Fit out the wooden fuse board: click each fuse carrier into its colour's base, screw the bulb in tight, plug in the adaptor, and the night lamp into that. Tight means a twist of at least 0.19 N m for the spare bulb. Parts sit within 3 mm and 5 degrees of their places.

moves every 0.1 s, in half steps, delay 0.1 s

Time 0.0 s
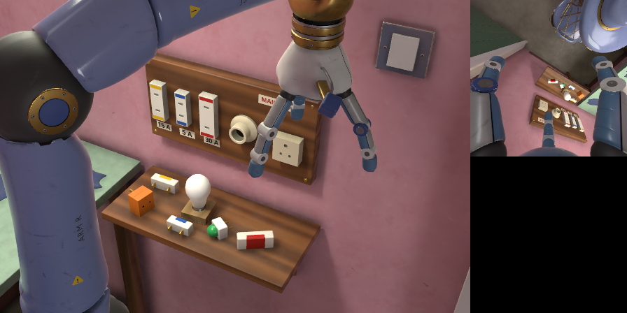C536 R523607403500600500410500544142t500418647i571541647m429541647e456559358

hold
B496500500
B486499500
B478497500
B480497500
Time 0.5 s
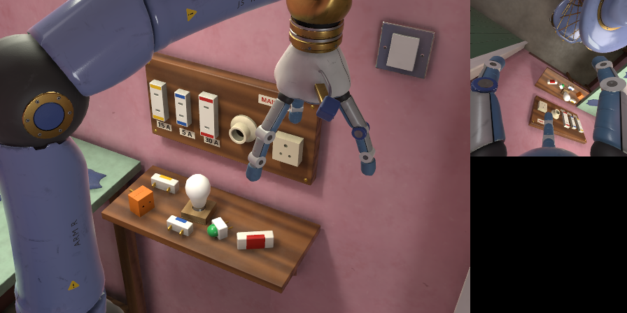C536 R522607400500600500410500544142t500418647i571541647m429541647e455559356

hold
hold
hold
hold
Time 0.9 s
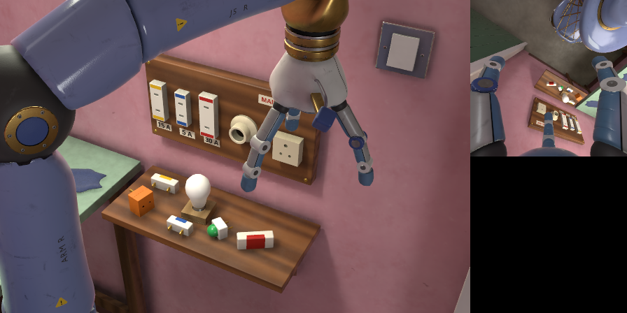C536 R521607396500600500410500544142t500418647i571541647m429541647e453559351

hold
hold
hold
hold
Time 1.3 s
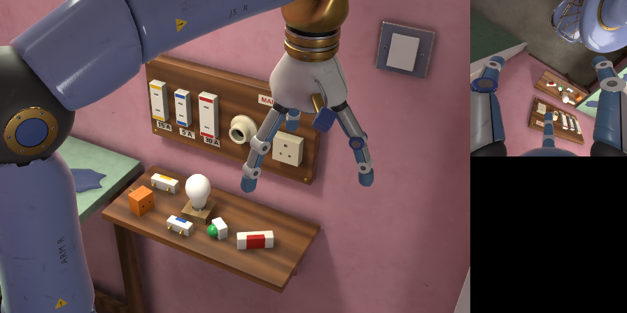C536 R521607396500600500410500544142t500418647i571541647m429541647e453559351

R492510512502494498500t500504500i497498500m503498500
R482522524503486493500t500509500i492495500m508495500
R471536539503476487500t500512500i490494500m510494500
R461548551505468483500t500510500i491495500m509495500
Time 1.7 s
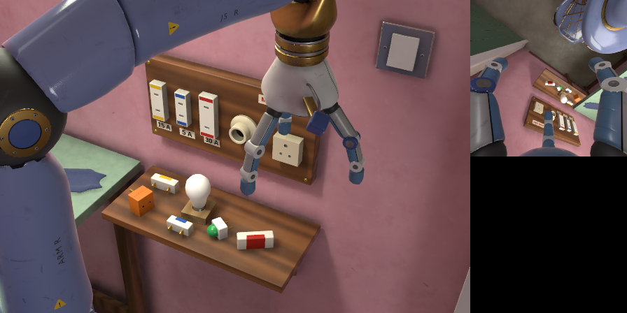C536 R518610399504600502408503538134t500425647i565537647m435537647e452559350

R454560563506460478500t500507500i491495500m509495500
R447568572508456478500t500505500i491495500m509495500
R444572575508456478500t500505500i491495500m509495500
R443574573508460480500t500506500i491495500m509495500
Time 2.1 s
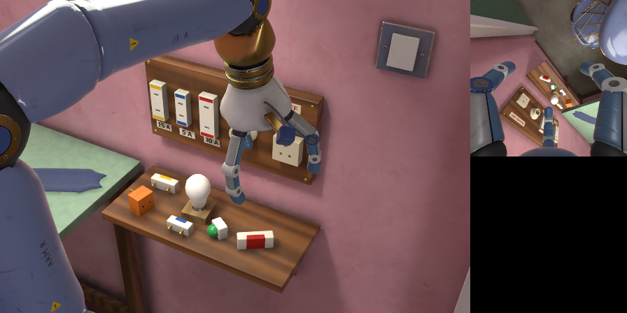C536 R509624414517598508402516510110t500435647i554531647m446531647e446560346

R445574572508462480500t500507500i491495500m509495500
R446574574509464482500t500508500i497498500m503498500
R446574576509464482500t500508500i496498500m504498500
R448576576507464482500t500501500i499500500m501500500
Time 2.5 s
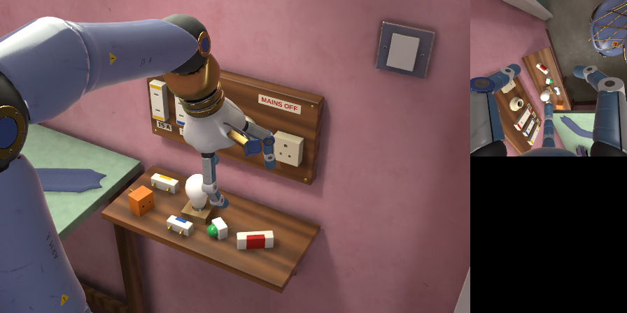C536 R498639430527594518406530485092t500444647i546526647m454526647e445560346

R450578574507466482500t500503500i489494499m511494499
R452578573507466484500t500499500i499499500m501499500
R455574568507466484500t500504500
R456570564507468484500t500504500i504502500m496502500
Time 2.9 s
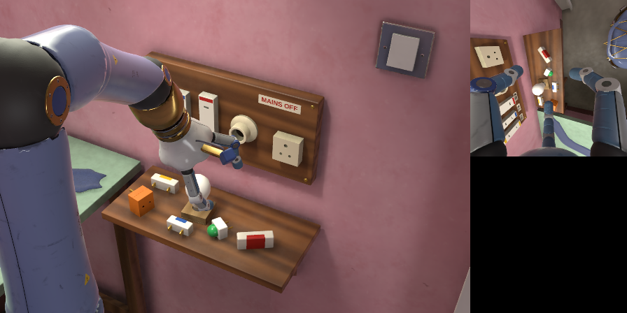C536 R487655446533590529417542464083t500446647i541523647m459523647e451560355

R459566559507470486500
R463562557507472486500
R468560553507472486500
R470560551505472487500
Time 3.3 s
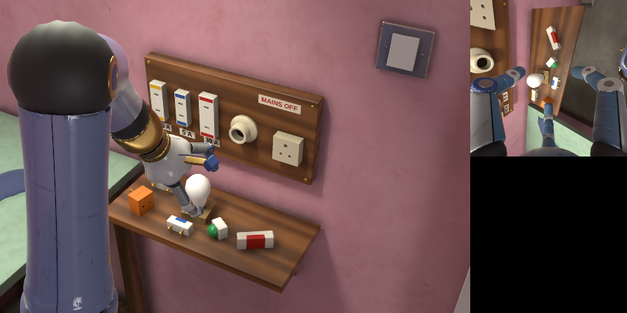C536 R480667457535586538429551451085t500450647i543525647m457525647e459562369

R472558551505472487500
R472558551507472486500
R475560548507474486500e517538574
R479560545505476487500
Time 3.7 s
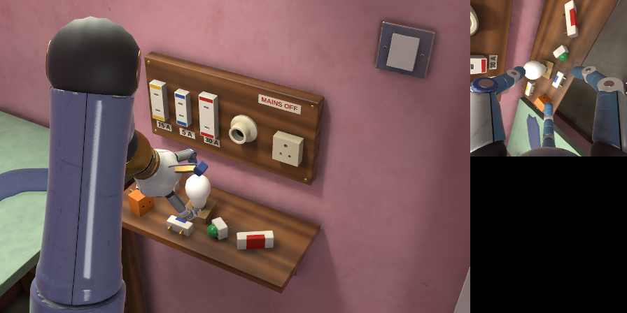C536 R473681469534580549448560438085t500450647i544525647m456525647e462568385

R486556542504480491500
R491550535505486493500
R497538523503492495500
R501526516504496497500
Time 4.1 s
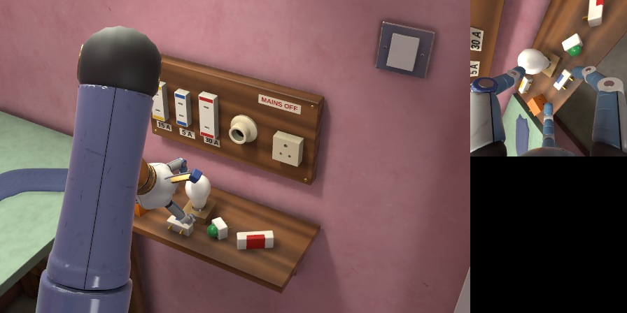C536 R469693477532577555460564434085t500450647i544525647m456525647e466576398

R504514507
hold
hold
hold
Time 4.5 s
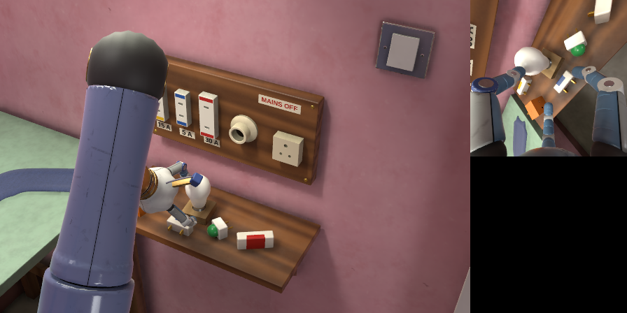C536 R469695479532576556462565434085t500450647i544525647m456525647e467579402

Rt500520500
Rt500511504
R500500500t500511503
Rt500513502
Rt500517499
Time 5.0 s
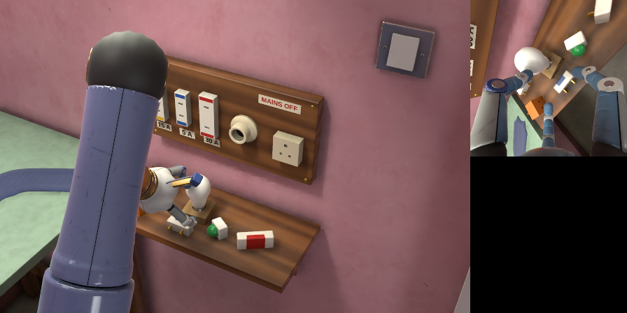C536 R470695479532576556462565434076t500463650i544525647m456525647e467579402

Rt500518498
Rt500517496
hold
hold
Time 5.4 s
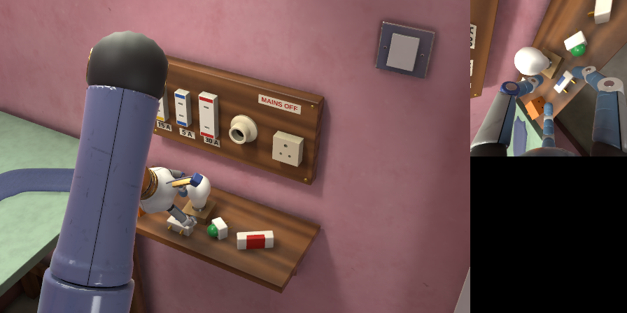C536 R469695479532576556462565434062t500484648i544525647m456525647e467579402

hold
R500508502
R501518506500498500500
R502530510
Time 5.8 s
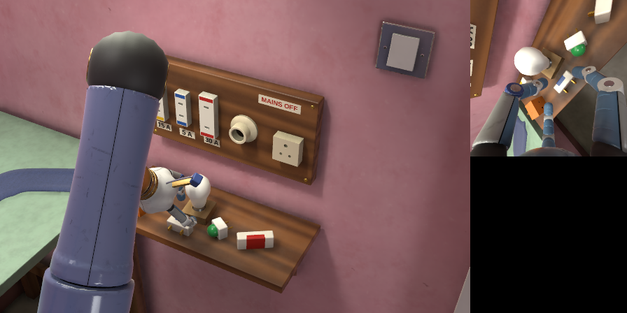C536 R470696479532576556462565434058t500490646i544525647m456525647e467580403

R504536511
R504538509
R506534509
R506526507
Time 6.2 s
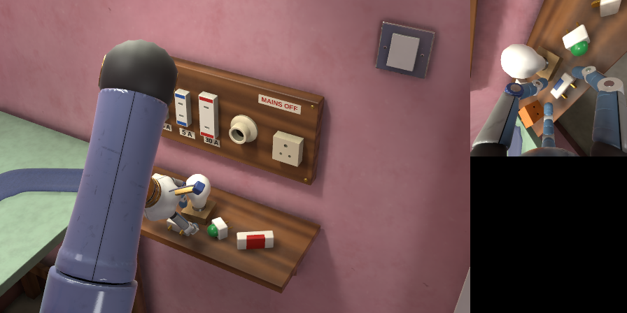C536 R470702481532576556462565434058t500490646i544525647m456525647e469585408

R506520507
R503514504
R501508504
hold
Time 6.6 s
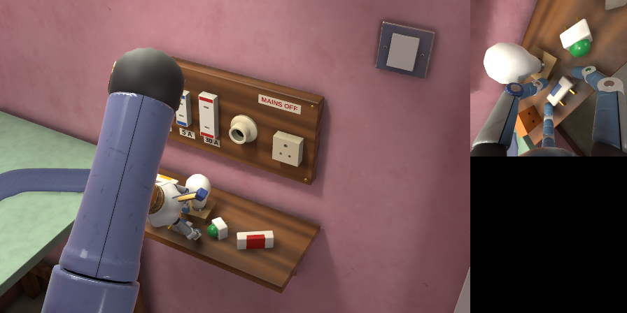C536 R471708482532576556462565434058t500490646i544525647m456525647e471589411

R500500500
hold
hold
Ri487493500m513493500
hold
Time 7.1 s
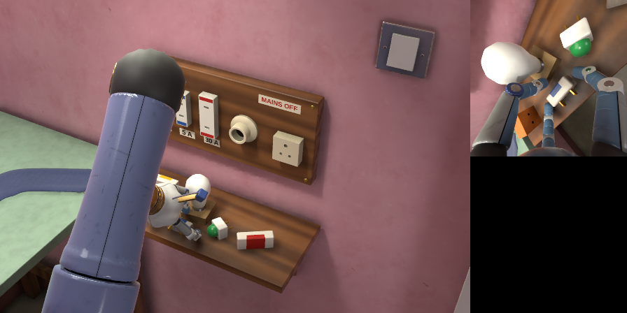C536 R471708483532576556462565434058t500490646i544525647m456525647e471590412

Ri488493500m512493500
Ri488493499m512493499
Ri488494499m512494499
Ri487496499m513495499
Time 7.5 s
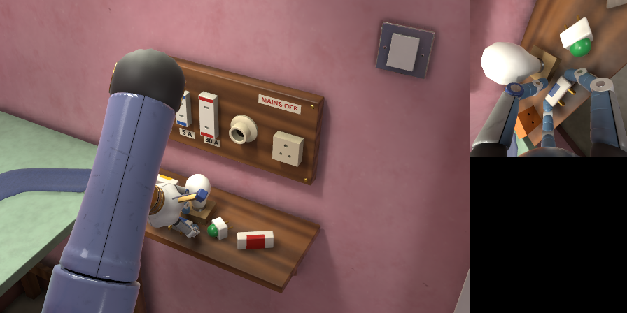C536 R471708483532576556462565434041t500490646i534517648m466517648e471590412

Rm512498499
hold
hold
R500492498i488499498
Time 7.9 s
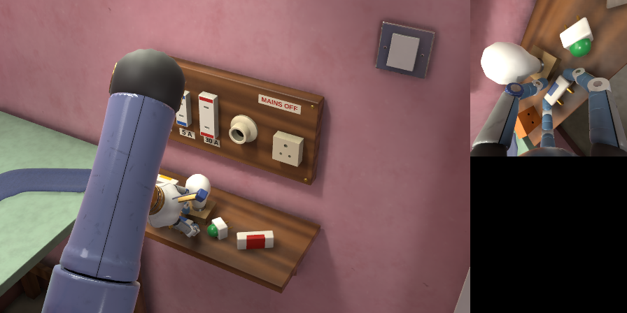C536 R471708483532576556462565434040t500490646i533516649m466516649e471590412

R497486495
R494478491
R494474489
R496478491
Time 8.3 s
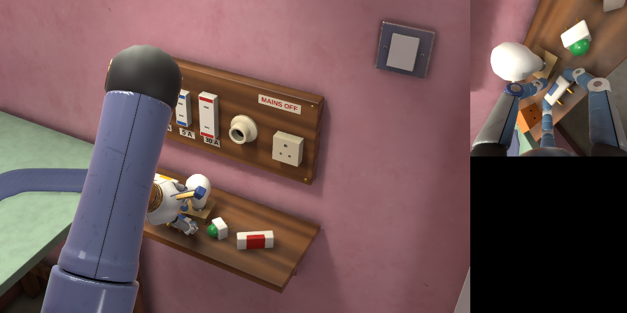C536 R470705481532576557462565434041t500490646i533516649m466516649e470588410

R497486495
hold
hold
hold
R498484492
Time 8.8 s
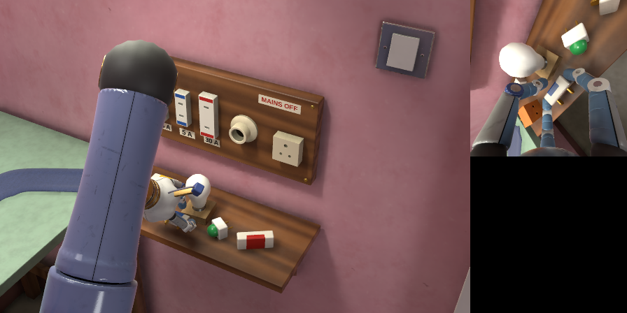C536 R470702480532576556462565434041t500490646i533516649m466516649e469585408

R499468484
R504448469500506500500
R513440454500516500500
R523446450500534502500
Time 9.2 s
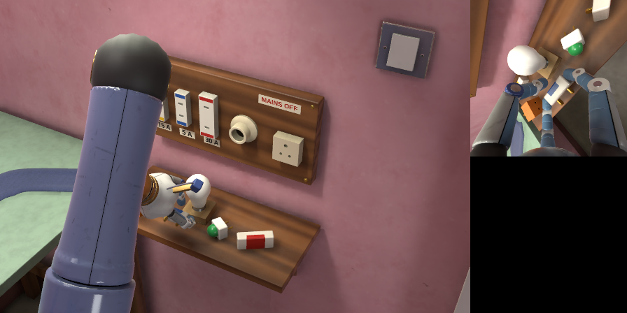C536 R470696477533576556461565434041t500490646i533516649m466516649e467580402

R529460453500550502500
R533472461498560502500
R536480464499562504500
R541488469499562504500
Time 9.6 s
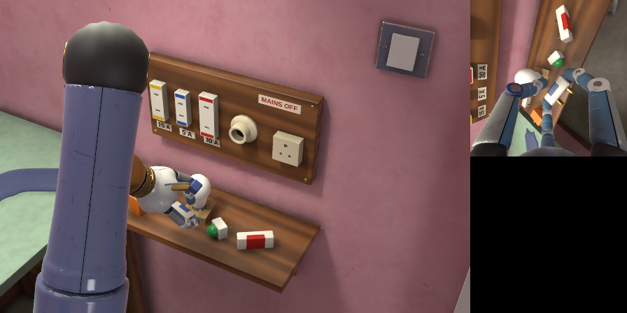C536 R476687467547576544442565450041t500490646i533516649m466516649e463573394

R547492472498562502500
R552496475498562502500e519516521
R555500479500562502500
R558504484500562502500
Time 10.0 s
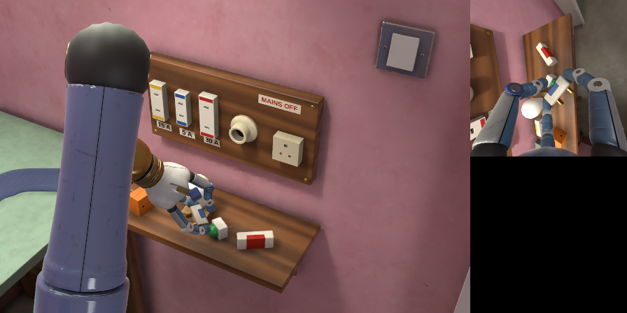C536 R486685459559578520424562481041t500490646i533516649m466516649e464575396

R561508488498562502500
R562512492499560504500
R564516493501560504500
R564520495500560502500
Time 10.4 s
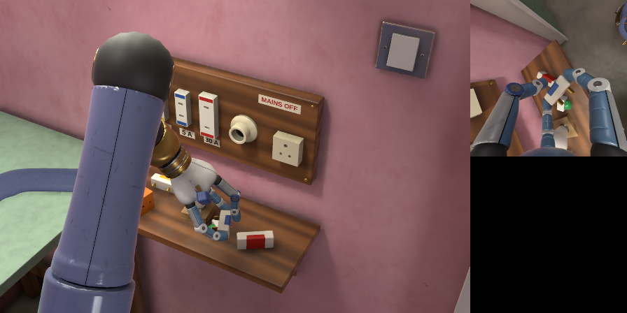C536 R499687455560580492422560516041t500490646i533516649m466516649e470580403

R565526497500558502500
R567534499500556502500
R569542498500550502500
R562550495502534502500
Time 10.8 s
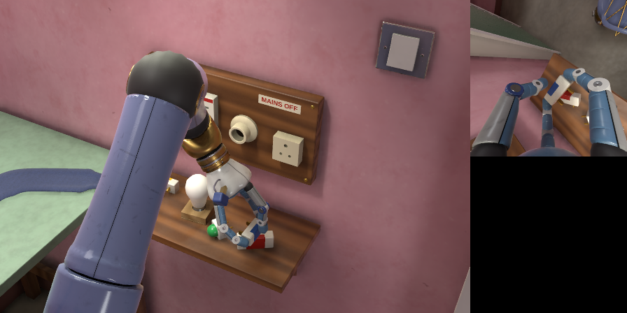C536 R511692453551581471432559544041t500490646i533516649m466516649e478591410

R550552494502518500500
R533546491
R519536492
R509526494
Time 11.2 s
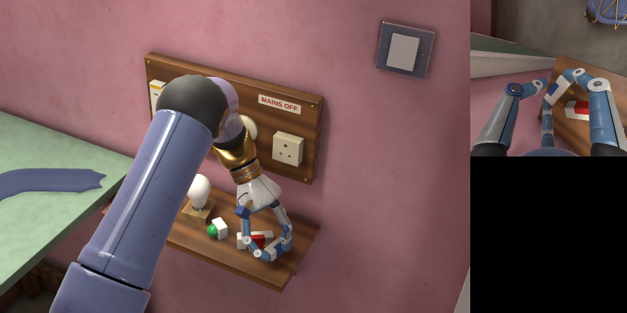C536 R523703452543581460444558558041t500490646i533516649m466516649e485601415

R505516495
R504514497
R503512495
R502508498
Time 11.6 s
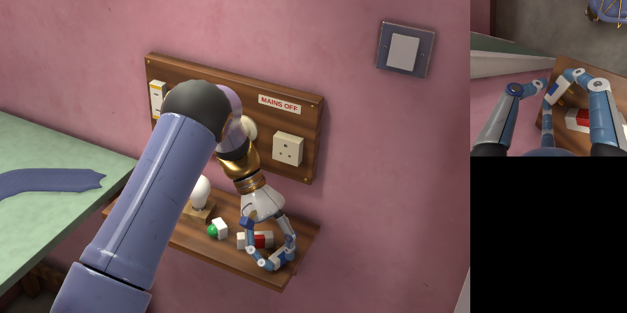C536 R525708451543581461443558558041t500490646i533516649m466516649e486603416

R502504498
hold
hold
hold
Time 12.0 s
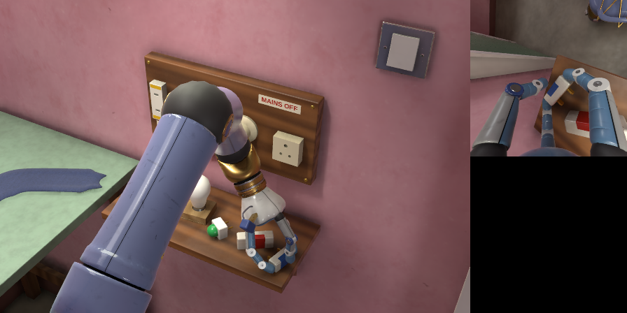C536 R525709450543581461443558558040t500490646i533516648m466516649e486604416

Rt500507497i514508500m486508500
Ri515509500m485509500
Ri517510501m483510500
Ri514509499m493505499
Ri512510498m499502499
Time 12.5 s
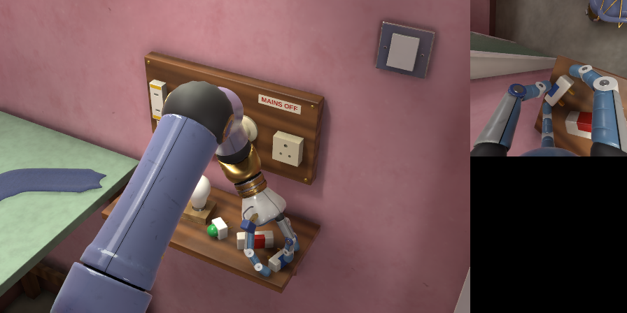C536 R525709450543581461443558558055t500497644i544521649m452524649e486604416

Ri509511497m506499498
Ri504511498m506497499
Ri499510499m504498500
Ri493508501m501499501
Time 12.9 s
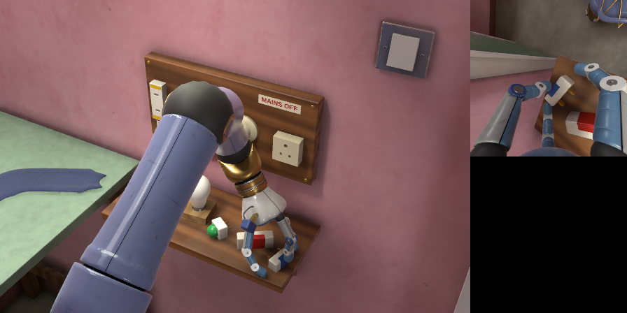C536 R525709450543581461443558558057t500497643i550525646m456523648e486604416

Ri488506503
Ri487506503
Ri487506503
R504504501502502500500i486505502
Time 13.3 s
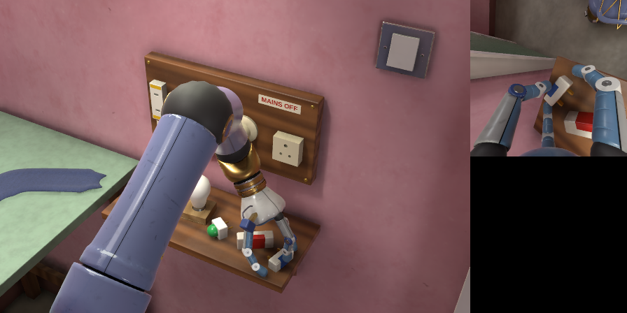C536 R525708450543581460443558558053t500497643i544524649m456523648e486604416

R508502500505502503500i489504501
R514498499512500508500i493503499e522486479
R515498495520500516500i501503497e536470458
R512498489528500527500i509500497
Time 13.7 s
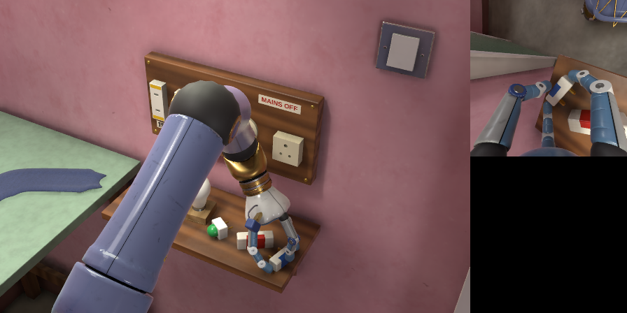C536 R526708450538585464440552561048t500497643i534526650m456523648e488602413

R509500486536500538500i512496497
R509502486541500543500i508498499m500501499
R510502488544500544500i503500500
R507504493544500544500i499502500m500502499
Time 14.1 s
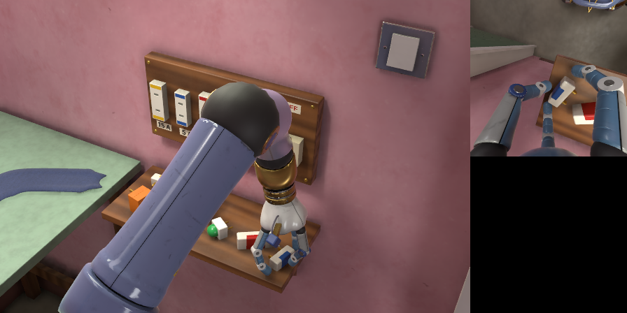C536 R528710448514598488431518570053t500497643i545523647m457523648e500595399

R505506497541498543500
R504508501537498539500m500501499
R502508502531500532500
R502510500526500527500
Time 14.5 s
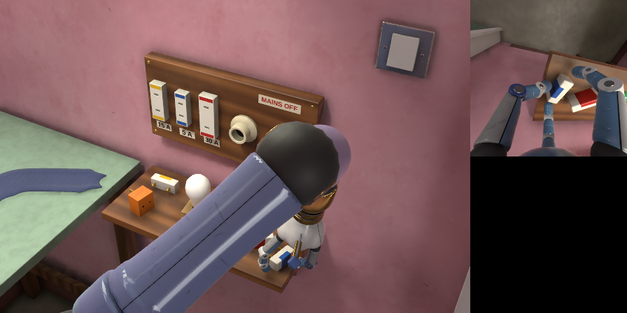C536 R527712448486598515431479569053t500497643i544525647m457525647e515597381

R500512500518500519500
R500514500511500512500
R498510500506500507500
hold
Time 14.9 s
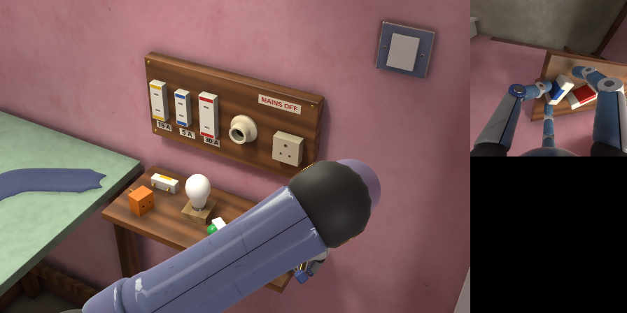C536 R527714449475593526434464566053t500497643i544525647m457525647e524605372

hold
hold
Ri487493500m512493500
Ri489494501m511494501
Ri489494501m511494501
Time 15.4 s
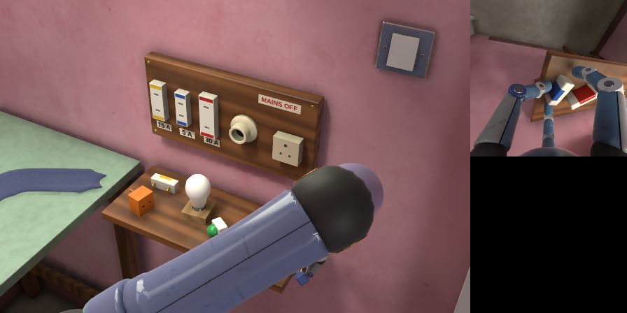C536 R527714449474593526434463566050t500497643i542524647m458524647e524606371

Ri489494500m510494500
Ri489494500m511494500
Ri488494499m512494499
Ri488495499m512496499
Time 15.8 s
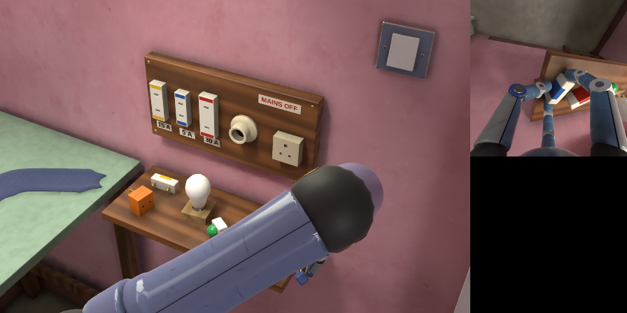C536 R527714449474593527434463566037t500497643i534518648m466518648e524606371

hold
hold
R499498496
R496490493
R494476489
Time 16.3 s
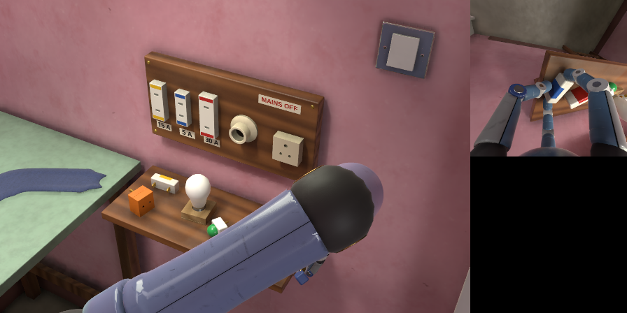C536 R527714448474593526434463566036t500497643i533516649m466517649e524605370

R493466487
R493466487
R494472489
R494480493
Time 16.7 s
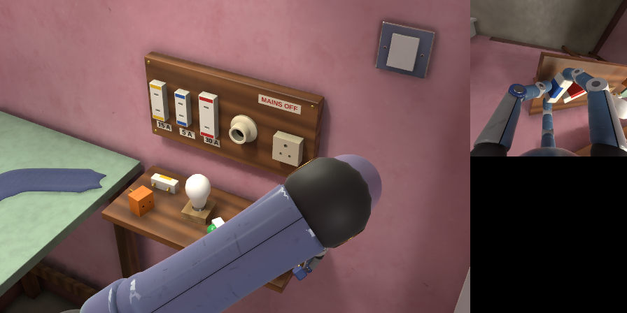C536 R525707446474593526434463566036t500497643i533515650m466517649e522600367

R499488496
R500494498
hold
hold
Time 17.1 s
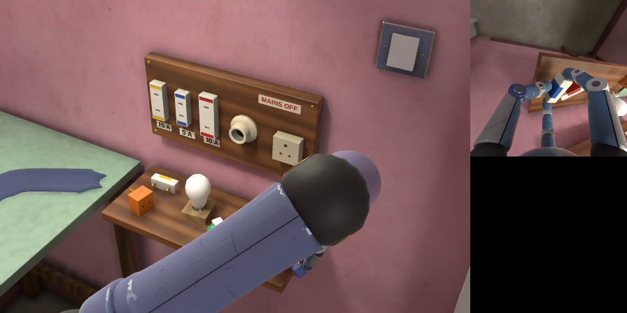C536 R525705445474593526434463566036t500497643i533515650m466517649e521598366

hold
R492486500501502504500
R484472501500506510500
R471460508498512521500
R462456516496518531500
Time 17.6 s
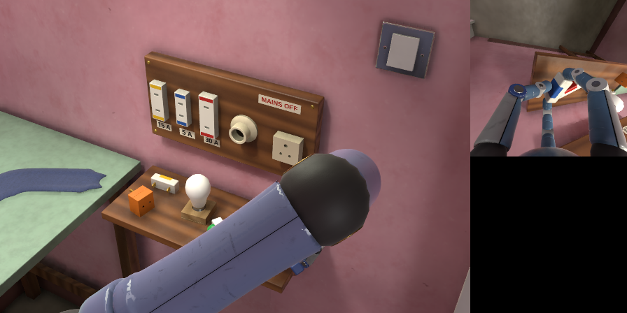C536 R523702445472592527437461567036t500497643i533515650m466516649e521597365

R454456526494524540500
R448458533495528546500
R441458541496530550500
R439456543496530550500
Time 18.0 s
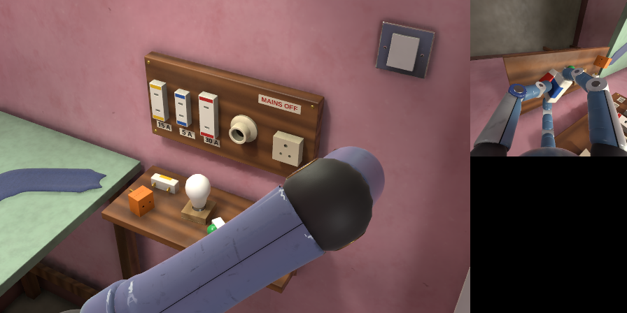C536 R513693450453583530461450577036t500497643i533515650m466516649e522599364

R434456548494530550500e519534502
R431458553494530550500e519536504
R432460557496530552500e518536507
R430460559496530552500e516536509
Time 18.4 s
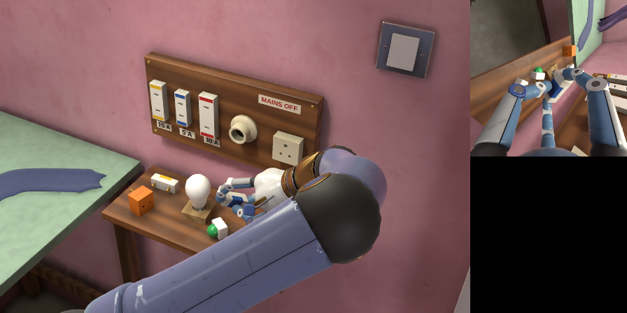C536 R498684460434564539498446584036t500497643i533515650m466516649e525605365

R430460559496530550500e516540507
R430462559496530550500
R433464561496532550500
R435466560496532550500
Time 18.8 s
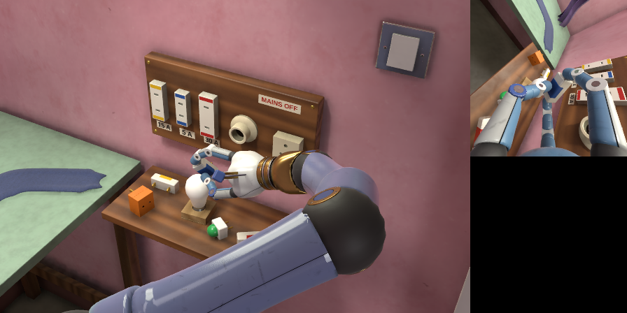C536 R483674473425540553534455583036t500497643i533515649m466516649e528612368

R441470559496532550500
R448474557496530550500
R457478552497528546500
R465482548496526540500
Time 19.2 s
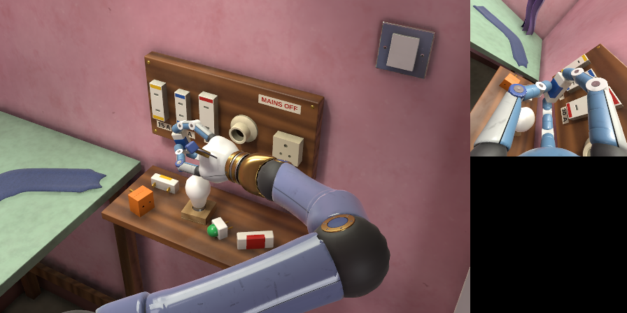C536 R470667487428516568564476573036t500497643i533515649m466516649e532626371

R474484544497522533500
R482488542497518527500
R493492534499512516500
R499496525500508508500
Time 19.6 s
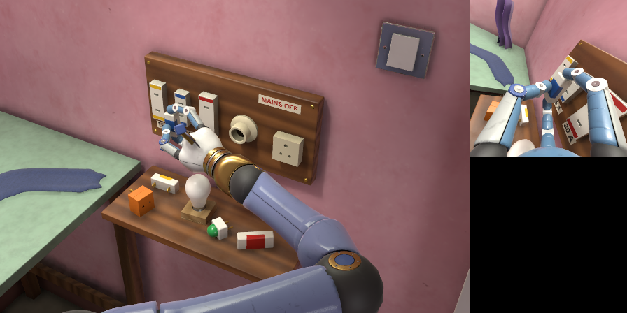C536 R464663497437502578578496563036t500497643i533515649m466516649e533644374

R501500514
hold
hold
R500498500
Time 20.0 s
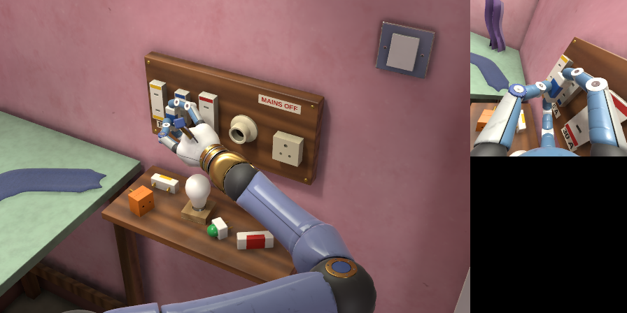C536 R464662500440500580580500560036t500497643i533515649m466516649e532649376

hold
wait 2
R500498502
R503496504500500502500
R504498507
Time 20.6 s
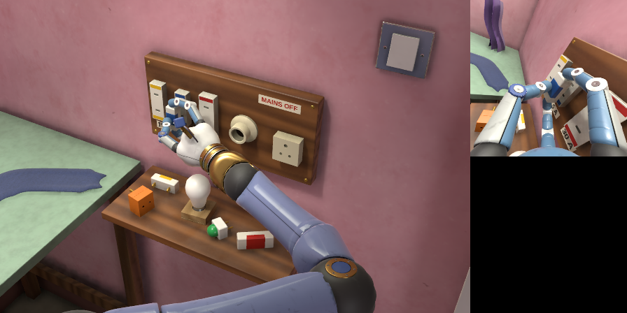C536 R464662501440500580580499560036t500497643i533515649m466516649e532649376

R502500508
R500500508
R502500508
R504500511
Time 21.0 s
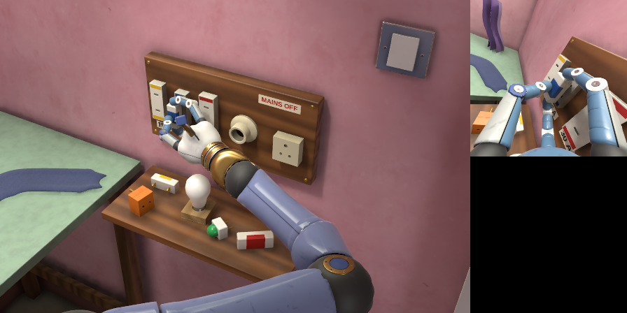C536 R465662502440499580580500560036t500497643i533515649m466516649e532648377

R507498513
R509498513
R508500511
hold
